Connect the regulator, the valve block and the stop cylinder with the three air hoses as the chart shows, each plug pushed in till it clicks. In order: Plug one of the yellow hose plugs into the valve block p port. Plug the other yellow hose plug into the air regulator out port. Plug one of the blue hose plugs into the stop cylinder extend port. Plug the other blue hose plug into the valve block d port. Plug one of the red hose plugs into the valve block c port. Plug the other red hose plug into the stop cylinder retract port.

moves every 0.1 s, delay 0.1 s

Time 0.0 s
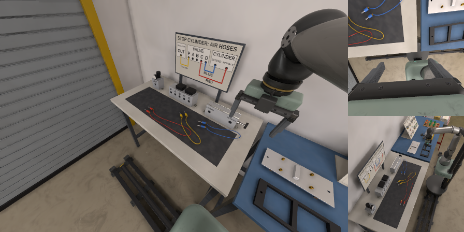C545 R560573314500600500575500434110e545523225 E542545

hold
B500502500
B500507500
B500514500
B500522500
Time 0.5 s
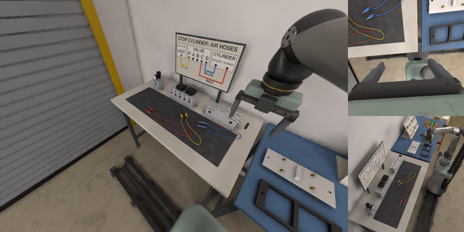C545 R560573314500600500575500434110e546523225 E542545

B500529500
B500535500
B500541500
B500547500
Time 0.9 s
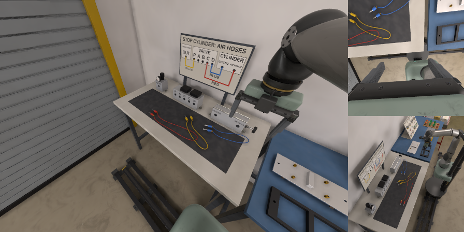C545 R560573314500600500575500434110e547523224 E542545

B499552501
B499557501
B500561500
B500564500
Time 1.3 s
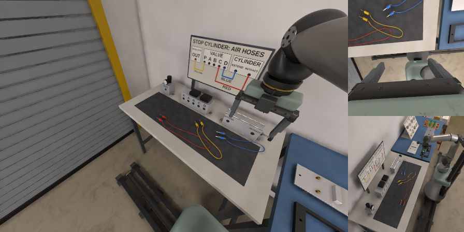C545 R560573314500600500575500434110e548523223 E542545

B500566500
B500569500
B500571500
B500571501
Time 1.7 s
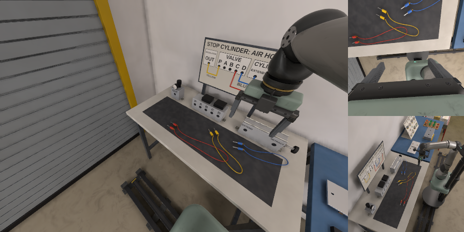C545 R560573314500600500575500434110e548523223 E542545

B500571501
B500570500
B500569500
B500567500
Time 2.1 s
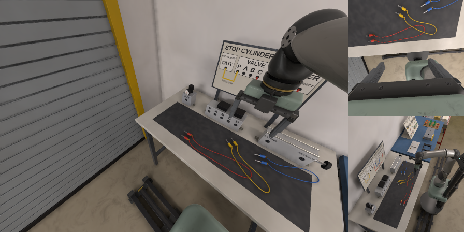C545 R560573314500600500575500434110e548523223 E542545

B500564501
B500560501
B500556500
B500551500
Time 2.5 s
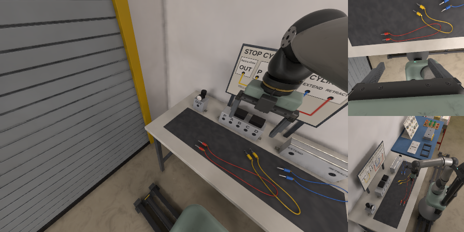C545 R560573314500600500575500434110e548523223 E542545

B500545500
B500540500
B500534500
B500527500
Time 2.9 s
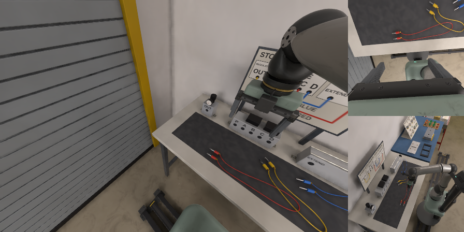C545 R560573314500600500575500434110e547523224 E542545

B500520500
B500514500
hold
hold
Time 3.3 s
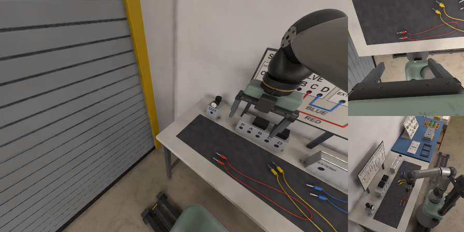C545 R561573314500600500575500434110e546523225 E542545

hold
hold
hold
hold
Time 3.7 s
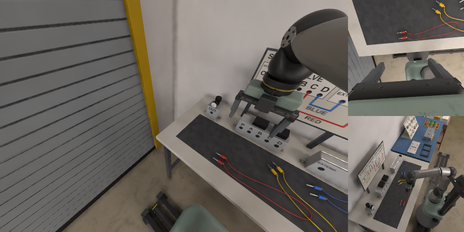C545 R560573314500600500575500434110e545523225 E542545

R500501500
R500505500e500505500
R500513500e500513500
R500520500e500519500
R500525500e500521500
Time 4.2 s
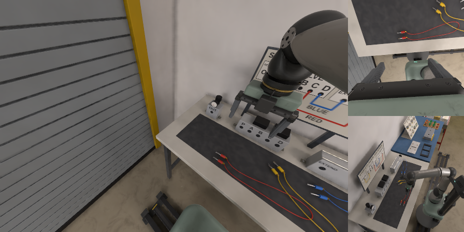C545 R560573314500600500575500434110e545523225 E542545

R500524500e500521500
R500522500e500521500
R500521500e500521500
R500520500e500521500
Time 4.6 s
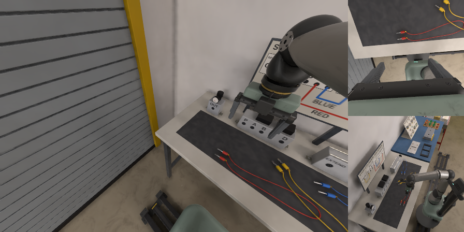C545 R560574314500600500575500434110e545523225 E542545

R500520500e500521500
R500520500e500521500
R500516500e500521501
R500509500e500516501
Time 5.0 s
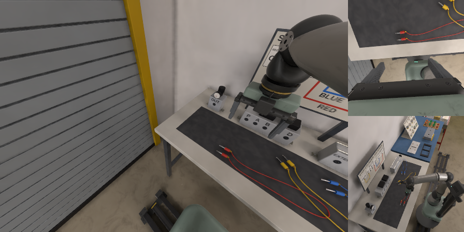C545 R560574314500600500575500434110e545523225 E542545

hold
hold
hold
hold
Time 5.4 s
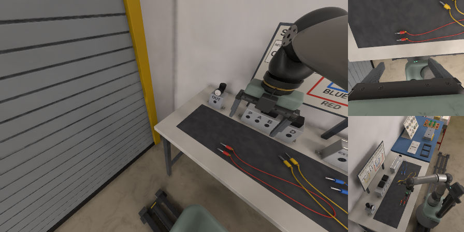C545 R560572314500600500575500434110e545523225 E542545

hold
E493499
E471497
E439494
E405491
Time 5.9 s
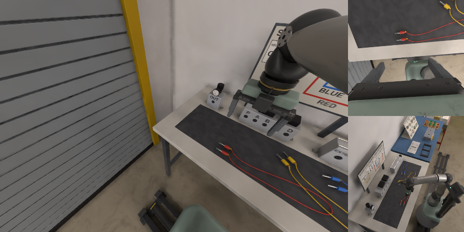C545 R558573316500600500577500436110e545523227 E540545

E379488
E363487
E360487
E371488
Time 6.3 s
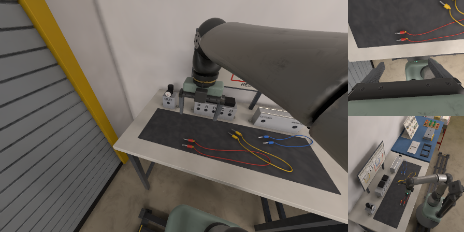C542 R513573332500600500598500478110e543524247 E513542

E394490
E428493
hold
hold
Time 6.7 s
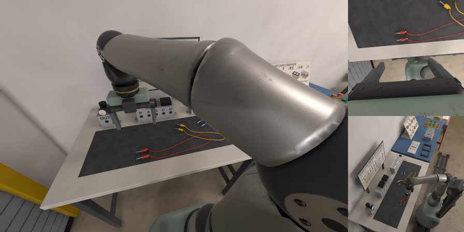C540 R464574326500600500596500527110e530525265 E485539

hold
hold
hold
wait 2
R509512516508499503476
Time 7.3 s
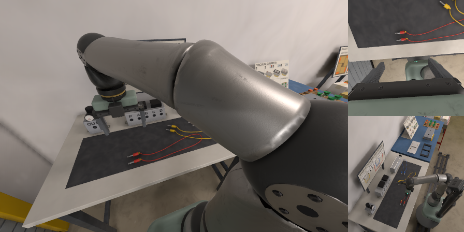C540 R459574324500600500595500533110e529525267 E482539

R517523531516499505460
R519524532517499506500
R514519526514499505500
R508510515508500503500
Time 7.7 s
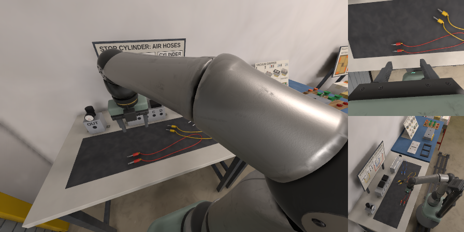C540 R464582334494598517594500534070e534525262 E482539

R503503505503500501500
hold
hold
R509512515502492501493
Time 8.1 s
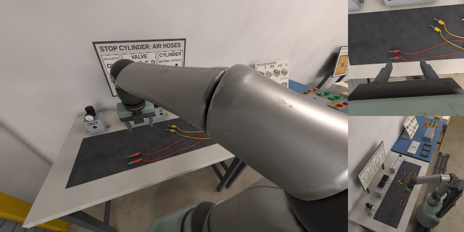C540 R466584337491597524594500534070e536525259 E482539

R518525529503483501485
R525532537503478502500
R526534538504475502491
R528534540504474503500
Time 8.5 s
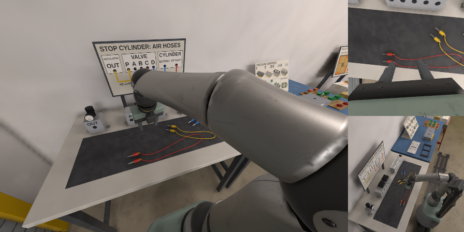C540 R473593348484596524585500553055e536525261 E482539

R527535540503475503491
R527535540503475503500
R527535539503475504495
R527535537503475504500
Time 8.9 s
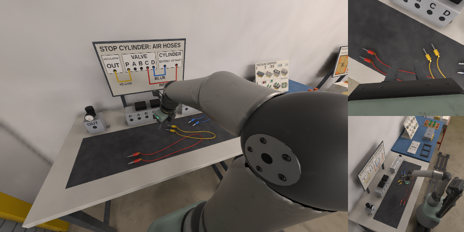C540 R485609365471594520558501581037e529525273 E482539

R525534535503477503500
R519529527502481503500
R514522519502486503500
R507512509502492501500
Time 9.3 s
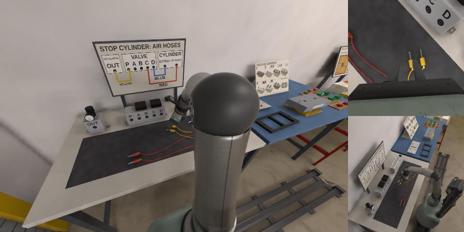C540 R495623380460591511528501596032e518528293 E482539

hold
R500500500500500500500
hold
R500500500
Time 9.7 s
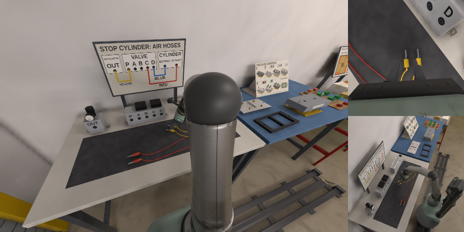C540 R497626382459591509521500598032e516530298 E482539

R500501499
R500512500
R500524500
R500526500
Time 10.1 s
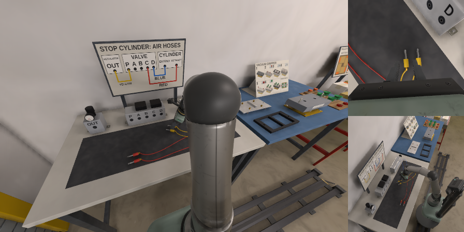C539 R497628382459591509522500598032e516530299 E482539

R500521499
R500512500
hold
R500500500
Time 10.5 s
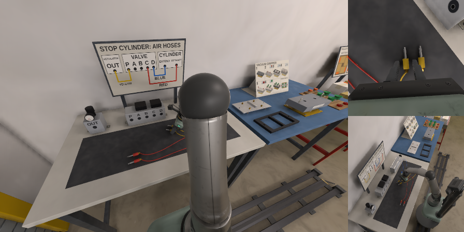C540 R497637382458591509522500598032e514532303 E482539

R500500500500500500468
hold
hold
hold
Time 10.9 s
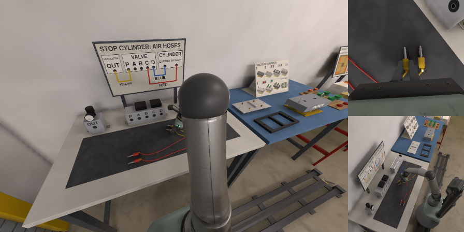C540 R497638382458591509522500598014e514532303 E482539

hold
hold
R500480500500502500500
R496462500500505500500
R481461496500510500500
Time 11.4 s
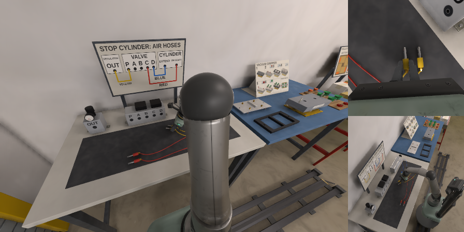C540 R497632382459590510524500597013e515531301 E482539

R464472494500515500500
R452484492500520500500
R447495491500525500500
R444501491500527500500
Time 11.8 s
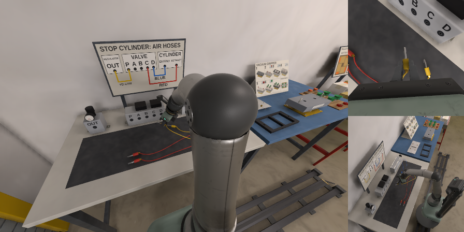C540 R480621380463591520548500588013e517527289 E482539

R444501490500528500500
R446500490500528501500
R448500491500527501500e472504494
R452501493500524501500
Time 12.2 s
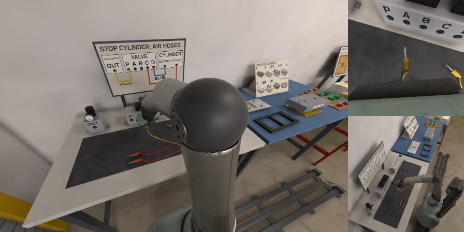C540 R456622375474591534579500561013e511527285 E482539

R456503496500521500500
R466506505500515500500
R474509514500509500500
R483510519500506501500
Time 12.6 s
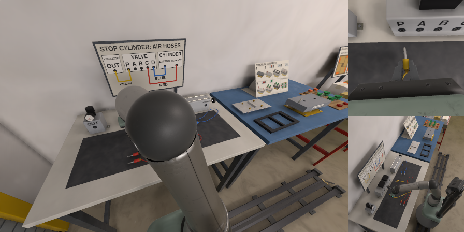C540 R439624375485591539593499538013e496531284 E482539

R489510520501504501500
R494507514
R498502505500501500500
R500499500
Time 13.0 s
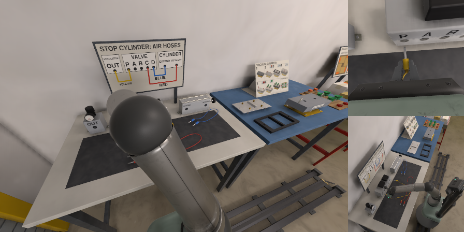C540 R435627382486590540594500533013e487536289 E482539

hold
R500500501
R499500505
R497500511
R496500515
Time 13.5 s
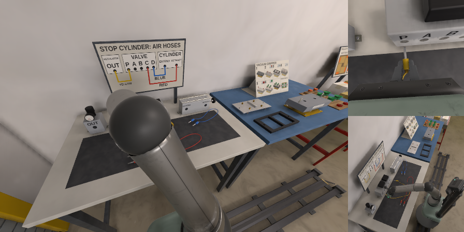C540 R434627383486590540594500533013e486536290 E482539

R494500516
R494500517501500500500
R494501517502500501500
R494501517
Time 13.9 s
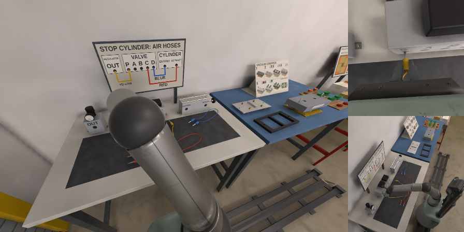C539 R432627390487591540595500533013e483539294 E482539

R494501518
R496501513
hold
R499500505502500501500
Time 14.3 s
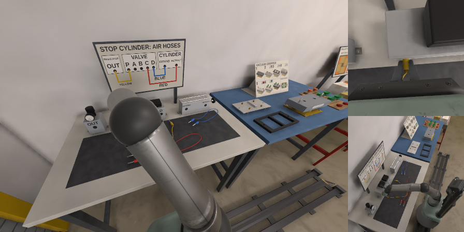C539 R431627393486591540595500532013e481541298 E482539

R500500500500500500500
R500500499
hold
R501500499
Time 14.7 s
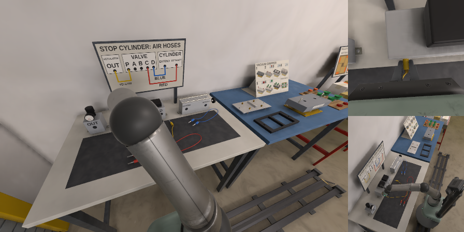C540 R431627393486591540595500532013e482541297 E482539

hold
R501500499500500500514
hold
hold
hold
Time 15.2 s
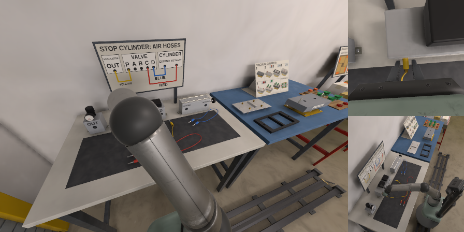C540 R431627393486591540595500533027e482541297 E482539

R500498499500500500503
R503484493
R508470487
R525471489499499500500
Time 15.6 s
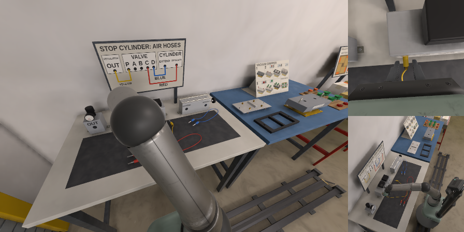C540 R432622391486591540595500532030e483540295 E482539

R542482498498498499500
R553493506498497499500
R554501509498496499500
R555505510498496499500e521494503
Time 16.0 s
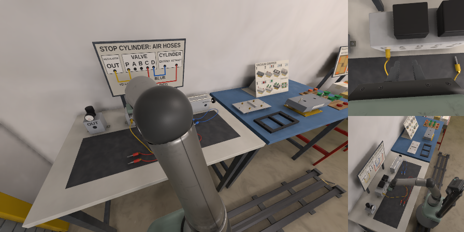C540 R451616391486592538593500536030e496533292 E482539

R555505510498496499500e518495504
R556505511498496499500
R556506511498496499500
R553510510498496499500
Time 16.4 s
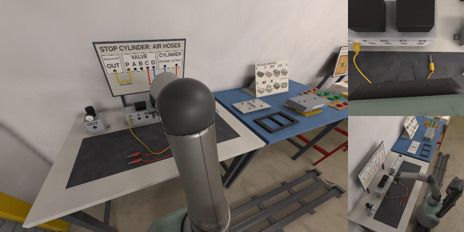C540 R475618395484593534591500542030e505531294 E482539

R547515508498497499500
R536518506498498499500
R525518503499498499500
R513511501
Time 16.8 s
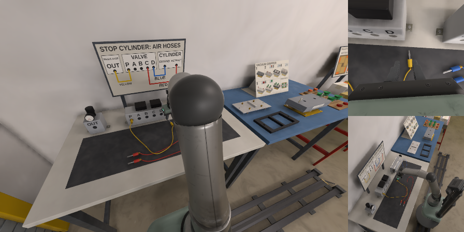C540 R494625399484594530589500546030e510531298 E482539

R504503500
hold
R500500500
R500502500
R500512500
